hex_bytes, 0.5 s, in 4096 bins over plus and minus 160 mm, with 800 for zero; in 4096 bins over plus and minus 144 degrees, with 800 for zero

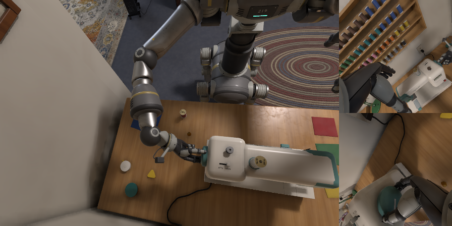R 18 613 81, 99 0 -15, -3 98 -21, 62, tips 12 2 105, 20 77 106, 5 77 105, -9 34 48, -18 34 44. L 252 282 191, 0 100 0, 15 0 99, 81, tips 13 10 103, 18 -89 104, 3 -89 105, -11 -90 102, -24 -88 86. Camera 828, -15 91 38, 99 16 0

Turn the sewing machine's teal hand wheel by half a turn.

7F77FF80B7FD7FD50C67C80B7D780B8028187FF8028228018048097F47FC80C7EF801800800800800800000800800800800800800800800800800800800800800800
